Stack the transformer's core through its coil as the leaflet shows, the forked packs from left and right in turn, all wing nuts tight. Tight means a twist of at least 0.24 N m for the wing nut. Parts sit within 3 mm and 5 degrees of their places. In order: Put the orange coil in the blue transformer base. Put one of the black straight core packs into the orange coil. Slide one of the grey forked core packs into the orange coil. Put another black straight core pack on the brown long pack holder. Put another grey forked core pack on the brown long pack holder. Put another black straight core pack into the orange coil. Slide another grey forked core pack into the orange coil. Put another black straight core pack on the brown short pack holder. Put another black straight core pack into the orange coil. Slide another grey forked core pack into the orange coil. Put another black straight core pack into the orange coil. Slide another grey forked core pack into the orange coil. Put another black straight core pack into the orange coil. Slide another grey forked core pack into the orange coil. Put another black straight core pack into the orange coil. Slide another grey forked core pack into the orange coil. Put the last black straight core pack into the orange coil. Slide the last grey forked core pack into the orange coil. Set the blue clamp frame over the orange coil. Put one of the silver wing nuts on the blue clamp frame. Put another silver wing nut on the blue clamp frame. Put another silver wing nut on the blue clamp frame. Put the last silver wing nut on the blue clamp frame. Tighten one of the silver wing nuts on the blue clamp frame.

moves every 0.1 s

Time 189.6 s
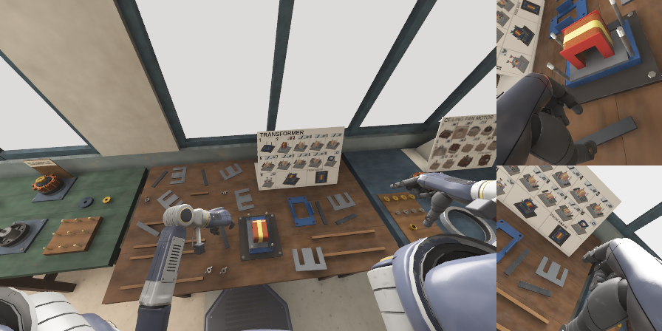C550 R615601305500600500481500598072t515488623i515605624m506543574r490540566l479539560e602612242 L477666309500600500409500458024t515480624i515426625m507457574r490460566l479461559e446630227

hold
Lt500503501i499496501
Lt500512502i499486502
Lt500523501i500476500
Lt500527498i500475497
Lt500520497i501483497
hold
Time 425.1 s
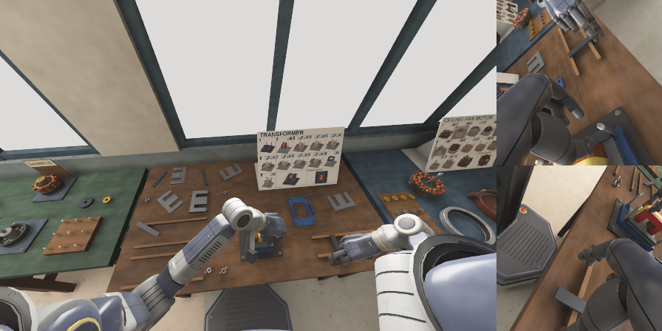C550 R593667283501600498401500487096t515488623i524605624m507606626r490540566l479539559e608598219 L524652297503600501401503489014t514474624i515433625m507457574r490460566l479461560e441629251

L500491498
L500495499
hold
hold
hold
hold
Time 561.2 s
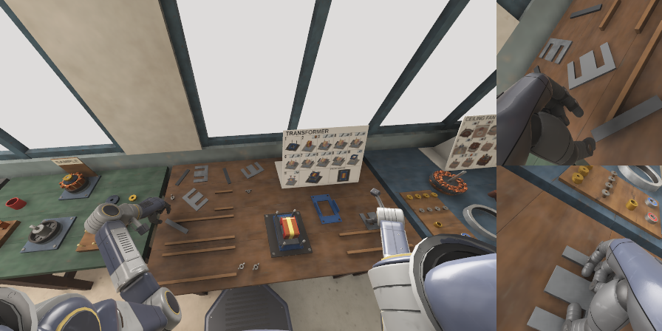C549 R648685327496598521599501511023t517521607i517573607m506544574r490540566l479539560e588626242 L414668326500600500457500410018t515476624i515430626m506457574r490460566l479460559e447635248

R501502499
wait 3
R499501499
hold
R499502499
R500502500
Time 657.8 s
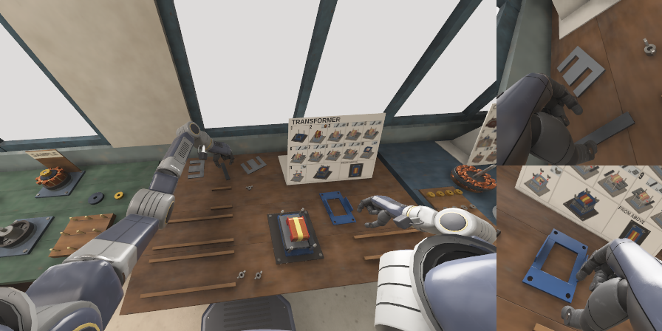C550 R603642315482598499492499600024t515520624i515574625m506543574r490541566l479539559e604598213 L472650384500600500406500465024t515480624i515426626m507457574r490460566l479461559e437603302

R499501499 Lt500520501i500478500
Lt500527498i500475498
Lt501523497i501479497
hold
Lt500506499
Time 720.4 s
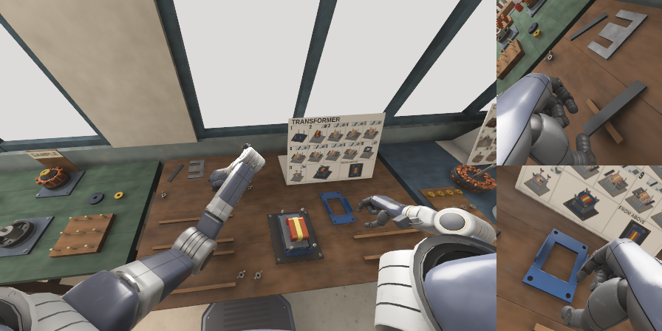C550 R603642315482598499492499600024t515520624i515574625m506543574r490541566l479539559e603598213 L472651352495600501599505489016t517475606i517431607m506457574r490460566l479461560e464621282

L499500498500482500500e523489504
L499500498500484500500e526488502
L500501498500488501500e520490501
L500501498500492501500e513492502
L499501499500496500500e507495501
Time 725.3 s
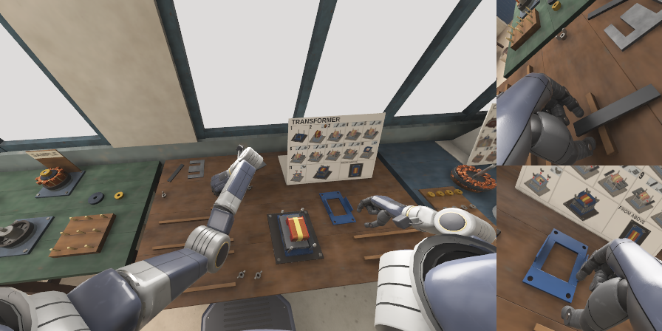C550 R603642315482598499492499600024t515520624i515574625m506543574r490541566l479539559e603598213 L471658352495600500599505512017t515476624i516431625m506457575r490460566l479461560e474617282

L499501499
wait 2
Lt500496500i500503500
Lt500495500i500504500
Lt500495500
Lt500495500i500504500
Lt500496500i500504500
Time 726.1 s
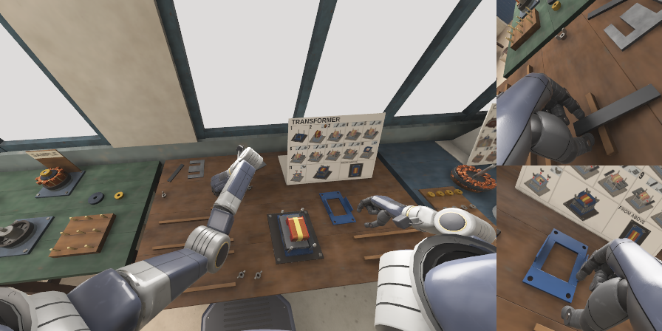C550 R603642315482598499492499600024t515520624i515574625m506543574r490541566l479539559e603598213 L471658352495600500599505512009t515470624i516435625m506457575r490460566l479461560e474617282

Lt500496500i500504500
Lt500498500i500504500
Lt500496499i500504499m500500499r500500499l500500499
Lt501491497i501508497m500500497r500500497l500500498
Lt501487496i502512496l501500497
Lm500500497r500500497
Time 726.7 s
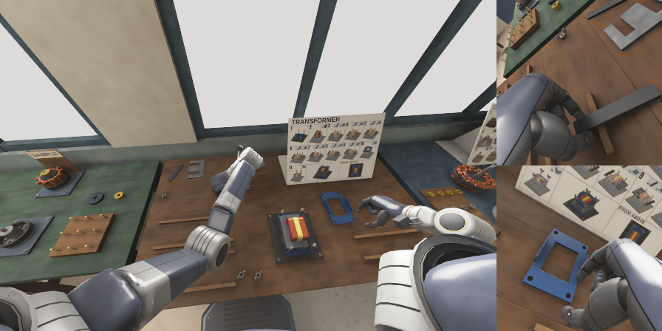C550 R603642315482598499492499600024t515520624i515574625m506543574r490541566l479539559e603598213 L471658352495600500599505512005t515467624i516438625m506456572r490460564l479461558e474617282

Lt501487496m500500497r500500497l501499497
Lm500500497r500500497
Lm500500497r500500497l500500498
Lm500500497r500500497l500500498
hold
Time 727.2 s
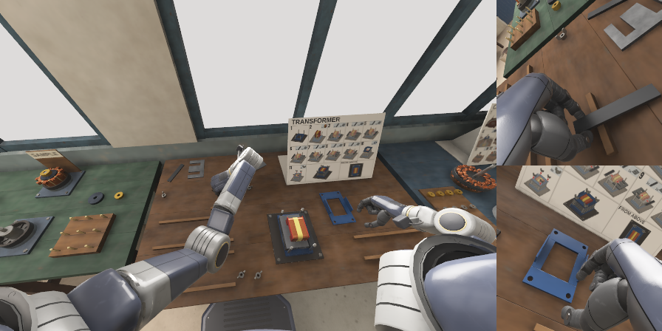C550 R603642315482598499492499600024t515520624i515574625m506543574r490541566l479539559e603598213 L471658352495600500599505512005t515467624i516438625m507456567r490460559l479460554e474617282

L500497500m500500497r500499497l500499498
L500494500
L499491501m500500497l500499498
L498490502
L498489504m500499498r499499499l500499499
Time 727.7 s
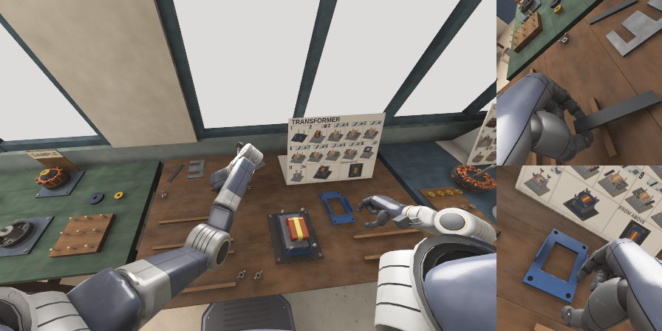C550 R603642315482598499492499600024t515520624i515574625m506543574r490541566l479539559e603598213 L470654353495600500599505512005t515467624i516438625m507456564r490459557l479459551e474616283

L498490504
L499490504
L499490504r500498499
L499490505
L499491505
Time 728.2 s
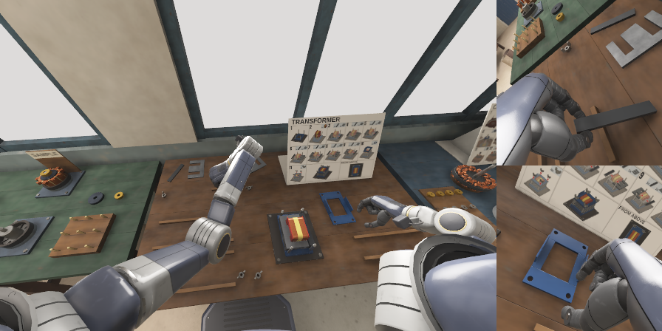C550 R603642315482598499492499600024t515520624i515574625m506543574r490541566l479539559e603598213 L470648356495600500599505512005t515467624i516438625m507455563r490457556l478458551e474613286

L498492506
L498492507
L498491508
L498492507
L498493507i500505498
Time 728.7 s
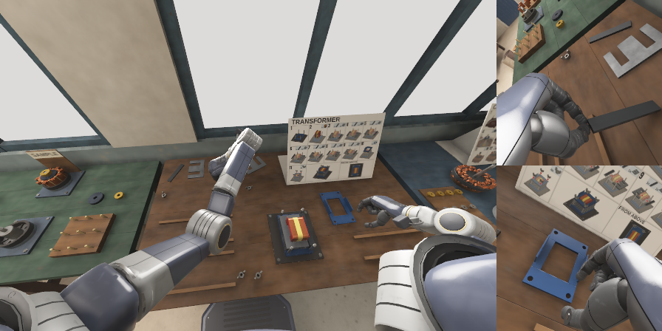C550 R603642315482598499492499600024t515520624i515574625m506543574r490541566l479539559e603598213 L470643360495600500599505512000t516458622i517446623m507455563r490457556l478458551e475609290

L498493508
L498493509t499504503i499496503m500501511r500503510l501503509
L499501498
L500504494t499502502i499498502
Lt500497500i501504500
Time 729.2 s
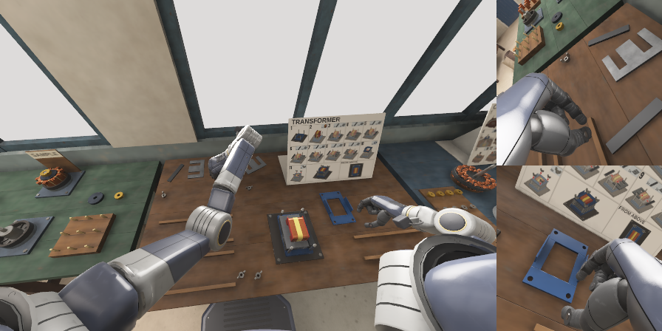C550 R603642315482598499492499600024t515520624i515574625m506543574r490541566l479539559e603598213 L469642362495600500599505512000t515461624i516443626m507456574r490460565l479462560e475607292

Lt500495500i501505500r500500501
Li501505500
Lt500499499i500502499
L499498502501498500500t500502499i500500499
L500495505501496500500t500509500i499492500
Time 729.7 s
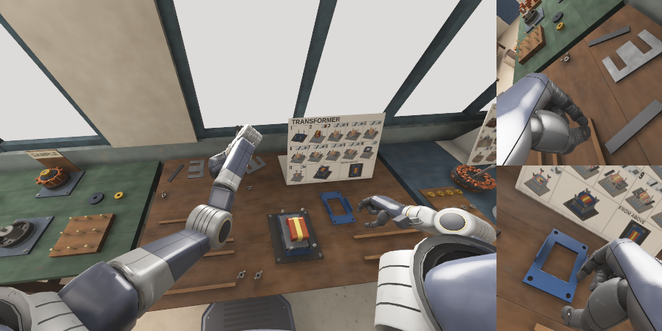C550 R603642315482598499492499600024t515520624i515574625m506543574r490541566l479539559e603598213 L469641363495600500599505514000t515460624i516446625m507456574r490460566l479461560e475607292

L500492509502493499500t500515500i498486500
L500489512503491499500t500515500i499486500
L500488513504491499500
L499488513504491499500t500504500i500496500
L499490510503492499500
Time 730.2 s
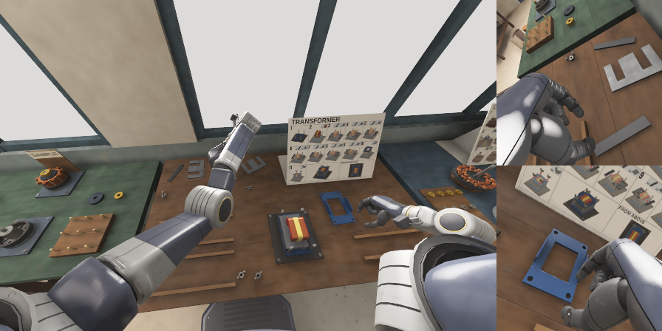C550 R603642315482598499492499600024t515520624i515574625m506543574r490541566l479539559e603598213 L470635370496600505595503530017t515476624i515431625m507456574r490460566l479461560e476595300

L499493507502494499500
L499497503
L499499500
hold
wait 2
R499500499 L499502499
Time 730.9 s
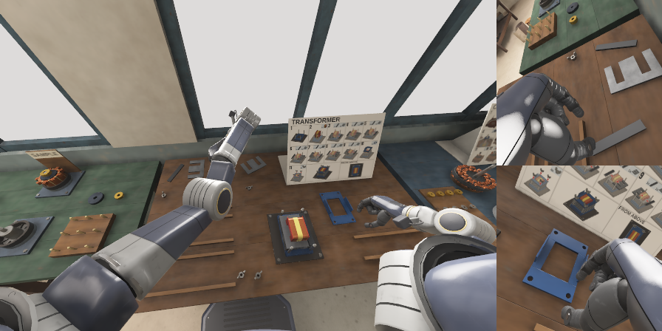C550 R603642315482598499492499600024t515520624i515574625m506543574r490541566l479539559e603598213 L470634372496600506594502534017t515476624i515431625m507456574r490460566l479461560e476590303

Re503502501 L499505499e500502501
R499499499e504505501 L499509499e500507501
Re505507501 L499513499e500511501
Re506507501 L499515499e500513501
Re507508501 L499518498e500516501
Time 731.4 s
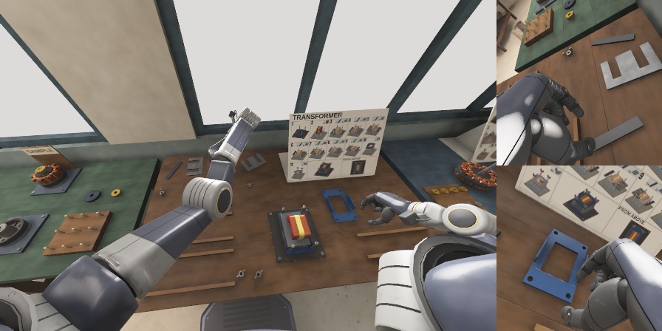C550 R601631313482598499492499600024t515520624i515574625m506543574r490541566l479539559e603590211 L469630370496600506594502534017t515476624i515431625m507456574r490460566l479461560e474584302

Re507509502 L499519498e501517501
R499500499e507510502 L499519499e501517501
Re507509502 L499517499e500515501
R499501499e505509502 L499515499e500513501
Re503510503 L499512499e500510501
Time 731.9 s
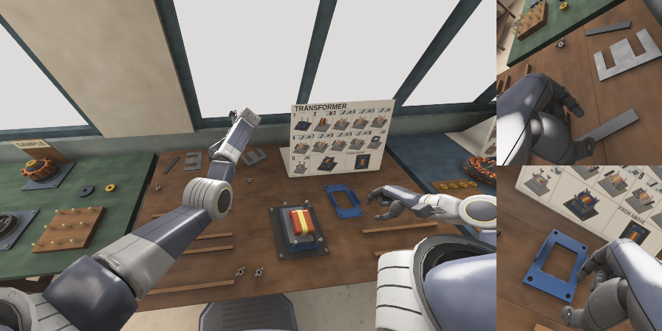C550 R603628311482598499493499600024t515520624i515574625m506543574r490541566l479539559e607592209 L470635369496600506594502533017t515476624i515431625m507456574r490460566l479461560e476591300

L499509498e500507501
Le500502501
hold
hold
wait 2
L499501499t500506501i499493501
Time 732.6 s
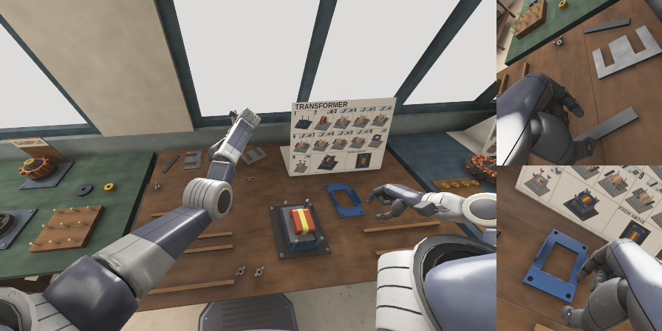C549 R606623314482598499492499600024t515520624i515574625m506543574r490541566l479539559e611589213 L473631371496600506594502534017t515476624i515431625m507456574r490460566l479461560e479588302

Lt500517502i499480502
Lt500527501i500473500
Lt501528499i501475498
Lt501521497i501482497
Lt500511497
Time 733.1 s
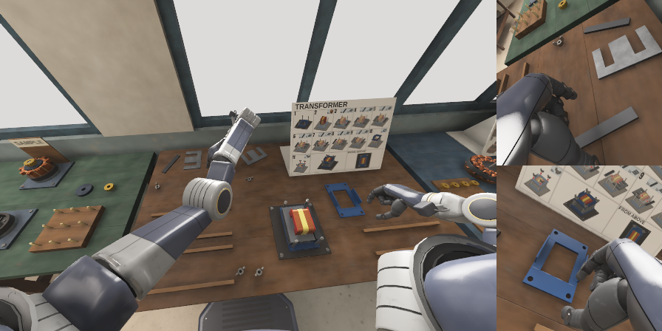C549 R606623314482598499492499600024t515520624i515574625m506543574r490541566l479539559e611589213 L473631371496600506594502534068t516509624i515397625m507456574r490460566l479461560e479588302

hold
hold
hold
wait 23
L500503499t500496501i500502500
L499506499t500485502i500510501
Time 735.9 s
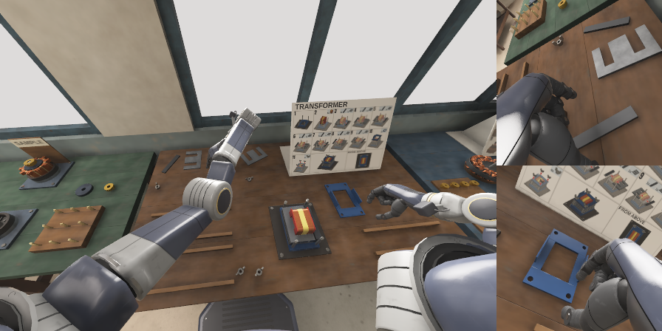C549 R606623314482598499492499600024t515520624i515574625m506543574r490541566l479539559e611589213 L473632371496600506594502534068t515510623i515399625m507456574r490460566l479461560e479587302

L499508500t500484500i500512501
L499509500t500486496i500510499
L499509499t500490490i500510491
L499510498t501489484i500512484
L499511499t501490486i501511484
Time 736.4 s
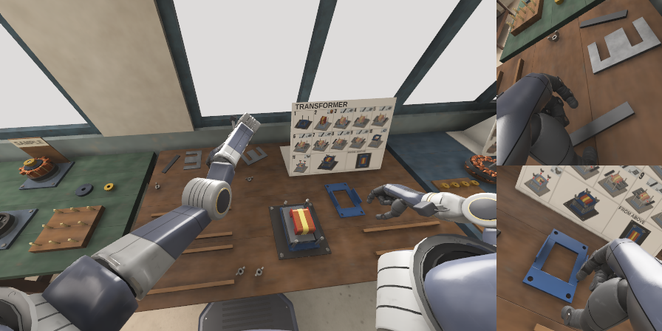C549 R606623314482598499492499600024t515520624i515574625m506543574r490541566l479539559e611589213 L473637371496600506594502534034t516487612i516420614m507456574r490460566l479461560e479588302

L499510499t501488491i501509490
L499509499t500490497i501509497
L499508499t500497499i500503499r500500499l500499499
L499505499i500503500r501500500
L499503499t501500500i500502500r500500501
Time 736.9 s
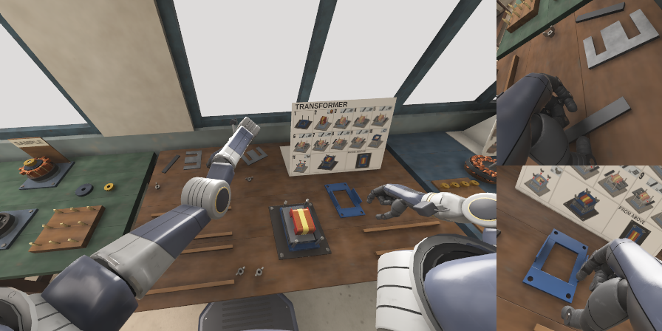C549 R606623314482598499492499600024t515520624i515574625m506543574r490541566l479539559e611589213 L473641371496600506594502534021t516479606i517429608m507456574r490460566l479461559e478587303

L499502499t500498500r500500501
Lt500497500i500502500
Li501503499r500500499
Li500501500
Lt500499500i500502500
L499502499i499499500
L499503499i500499500
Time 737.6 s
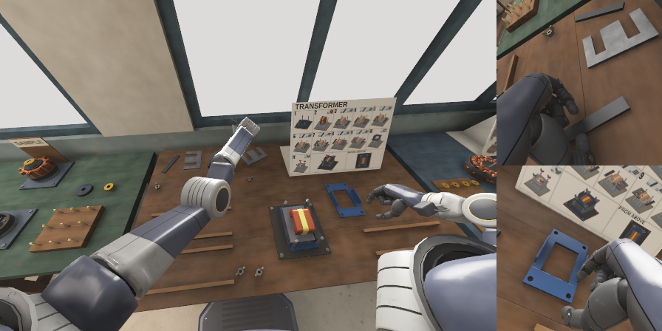C549 R606623314482598499492499600024t515520624i515574625m506543574r490541566l479539559e611589213 L473642371496600506594502534016t517475606i517432608m507456574r490460566l479461559e478587303

L499505499
L499505499
L498505498
L498505498
L499504499
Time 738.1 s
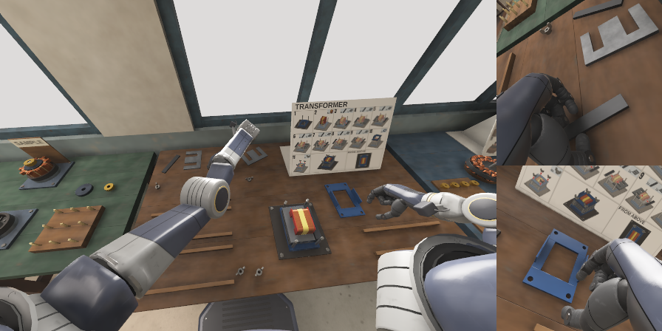C549 R606623314482598499492499600024t515520624i515574625m506543574r490541566l479539559e611589213 L473644371496600506594502534016t517475606i517431607m507456574r490460566l479461559e478587303

L499502499
hold
hold
hold
L500501499
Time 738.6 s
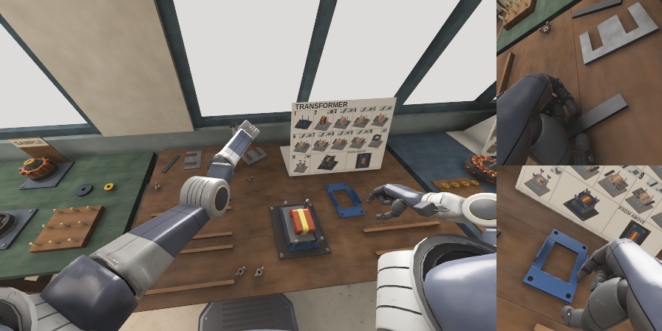C549 R606623314482598499492499600024t515520624i515574625m506543574r490541566l479539559e611589213 L473645371496600506594502534016t517475606i517431607m507456574r490460566l479461559e477587303

hold
L499502499
hold
L499502499
L499502499
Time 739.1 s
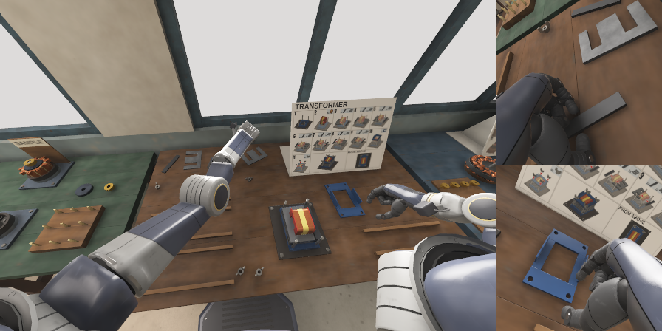C549 R606623314482598499492499600024t515520624i515574625m506543574r490541566l479539559e611589213 L473645372496600506594502534016t517475606i517431607m507456574r490460566l479461559e477586304

L499502498
hold
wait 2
Lt501495500i501505500
hold
Li500505500
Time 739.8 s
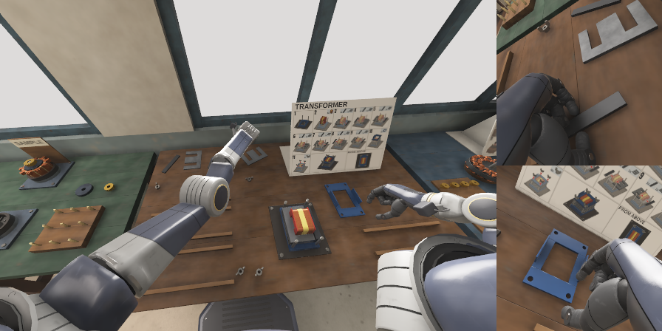C549 R606623314482598499492499600024t515520624i515574625m506543574r490541566l479539559e611589213 L473646371496600506594501534011t517472606i518435608m507456574r490460566l479461559e477586304

Li500505500
Li500505500
L499502499t500498500i501505500
L499502499t500501500i500501500
Lt500499499i500502499
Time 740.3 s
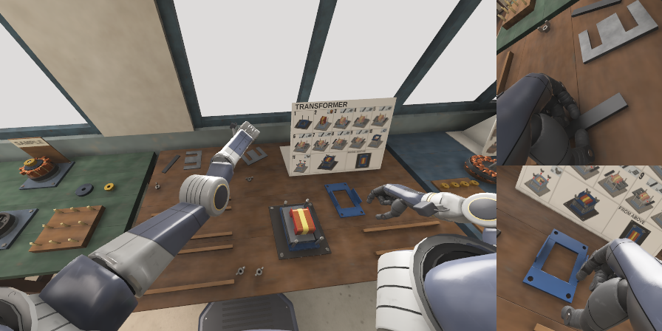C549 R606623314482598499492499600024t515520624i515574625m506543574r490541566l479539559e612589213 L473646372496600506594502534008t518470606i518439608m507456574r490460566l479461559e477586304

Lt500496499i500504498m500500497r500500497l500500497
Lt500496499i501504498
Lt500495499i501505498m500500497r500500497
Lm500500497r500500497l501499498
Lm500500497l501499498
Lm500500497r500500497l500499498
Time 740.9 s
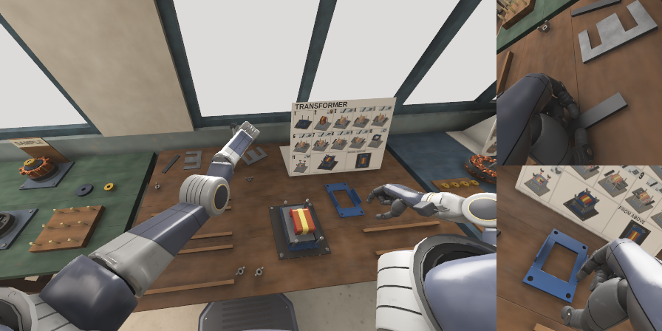C549 R606623314482598499492499600024t515520624i515574625m506543574r490541566l479539559e611589213 L473645372496600506594502534006t518469606i518439608m507456569r490460561l479460555e477586304

hold
Lt500497498m500500497r500499497l500500498
hold
Lm500500497r500499498l500499498
hold
L499500499m500499498r499499499l500499499
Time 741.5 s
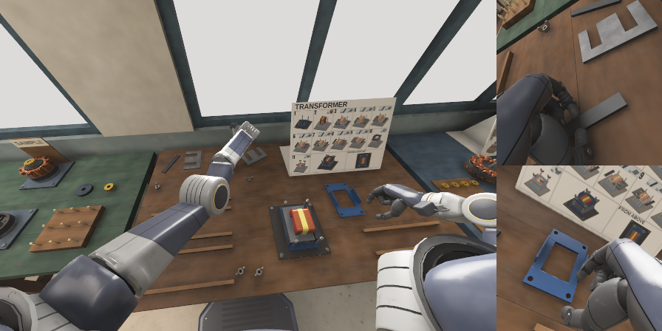C549 R606623314482598499492499600024t515520624i515574625m506543574r490541566l479539559e611589213 L473645372496600506594502534006t518469606i518439608m507456564r490459557l479458552e477586304

L499498499
L499496499
L499494499r500499499l500500499
L499493498
L499494498
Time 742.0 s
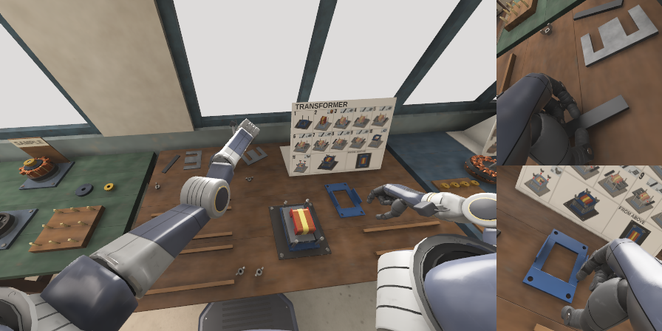C549 R606623314482598499492499600024t515520624i515574625m506543574r490541566l479539559e611589213 L473643371496600506594502534007t518469606i518439608m507455563r490458556l478458551e478587303

L499496497500501500500
L499498494500503500500
L499500491500506500500
L499500490500507500500
L499500490500506500500
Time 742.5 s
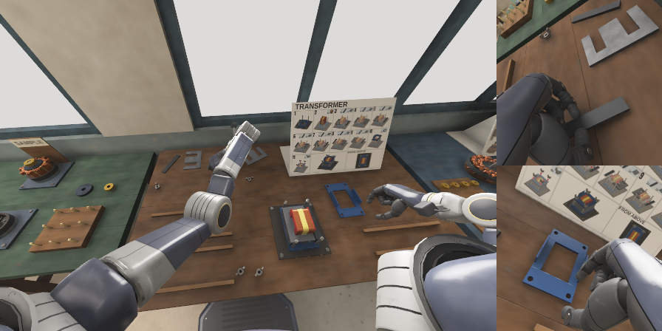C549 R606623314482598499492499600024t515520624i515574625m506543574r490541566l479539559e611589213 L473642368497600506597502526006t518469606i518439608m507455563r490458556l478458551e478596298

L499501490500506500500
L499501490500506500500
L499500490500506500500
L499500490500506500500
L499500490500506500500
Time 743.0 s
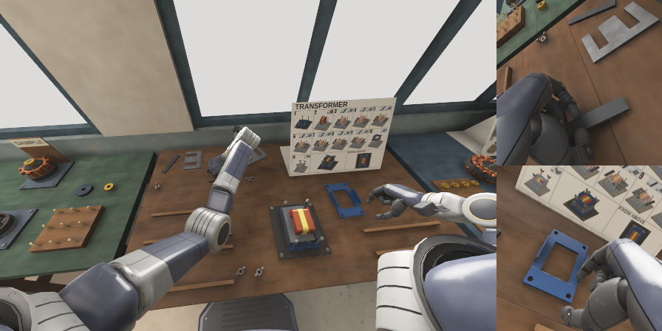C549 R606623314482598499492499600024t515520624i515574625m506543574r490541566l479539559e612589213 L472642363498600506599502514006t518469606i518439608m507455563r490458556l478458551e478606291

L499500491500506500500
L499501491500506500500
L499501492500505500500
L499501496
hold
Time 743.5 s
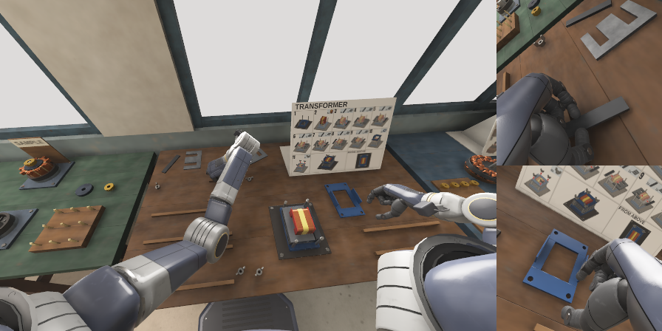C549 R606623314482598499492499600024t515520624i515574625m506543574r490541566l479539559e612589213 L472642360498600507600502506006t518468606i518439608m507455563r490458556l478458551e476611286

L499502499
hold
hold
Lt500498499i501504498
Lt500499500i500502500
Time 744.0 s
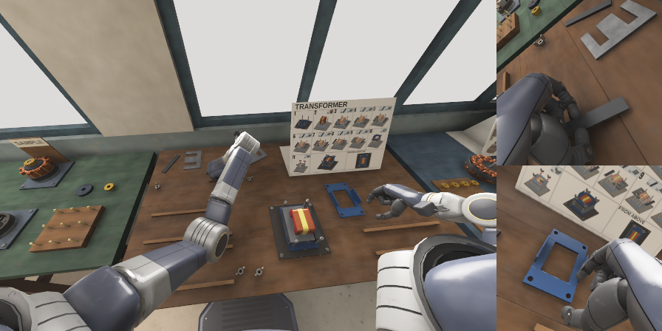C549 R606623314482598499492499600024t515520624i515574625m506543574r490541566l479539559e611589213 L472642360498600507600501506006t518468606i518439608m507455563r490458556l478458551e476611286

Lt500501500i500499500
Lt500503501i500498500
Lt500504500i500496500
Lt499505501i499495500
Lt499504500i499494500m500501505r500500503l500502504
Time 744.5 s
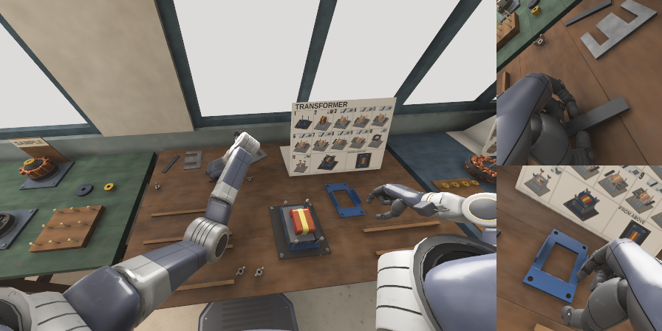C549 R606623314482598499492499600024t515520624i515574625m506543574r490541566l479539559e612589213 L472642360498600506600502507014t518473607i518434608m507455563r490458556l478458551e476611286

Lm500502507r500501504l500501503
Li500498499m500502508r500502507l501502506
Lm499500506r500500504l501500503
Lr500500504l500500503
Lm500499502r500500502l500500502
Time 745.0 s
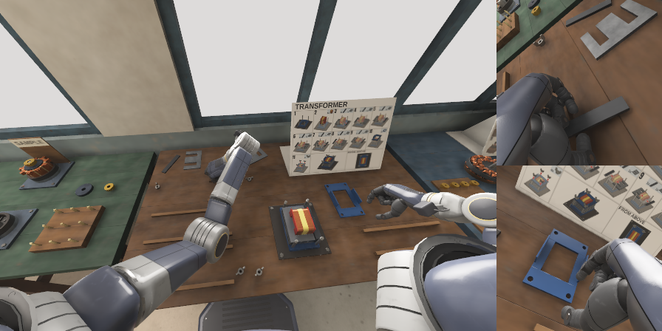C549 R606623314482598499492499600024t515520624i515574625m506543574r490541566l479539559e612589213 L472642360498600506600502507016t517475607i517431607m506457573r490459563l478460557e476611286

Lr500500502
Lm500500501r500500502
Lr500501501l500500501
L500500499r500501501
L499496499
L499492499l501501501
L500488498
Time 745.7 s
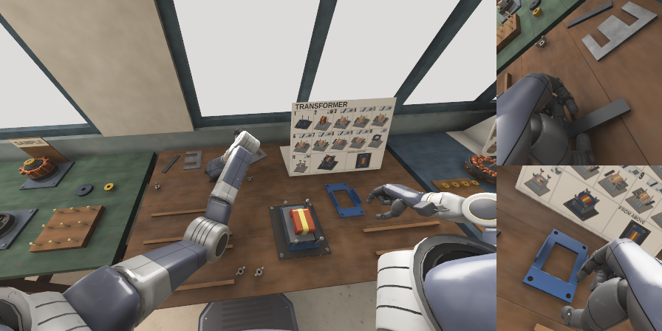C549 R606623314482598499492499600024t515520624i515574625m506543574r490541566l479539559e611589213 L472640360498600506600502506016t517475607i517431607m506457574r490460566l478461559e476611286

L500486497
L500487492499500501500
L500489488498500501500e513498494
L500491486497500501500e522497489
L500491487497500501500e522495490
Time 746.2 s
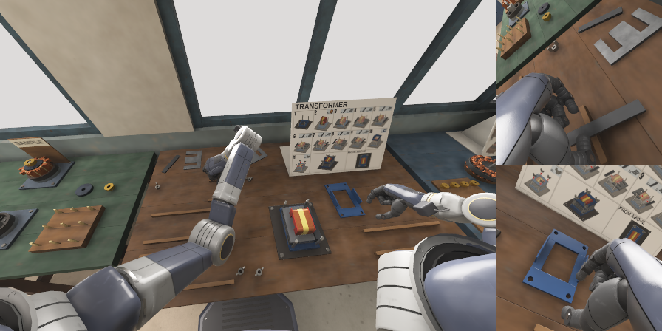C549 R606623314482598499492499600024t515520624i515574625m506543574r490541566l479539559e612589213 L473634355497600504600503506016t517475607i517431607m506457574r490460566l479461560e482610284

L500491488498500502500e519494491
L500492489498500502500e517494492
L500495492498500501500e512495496
L500497495e507496499
L499498497499500500500
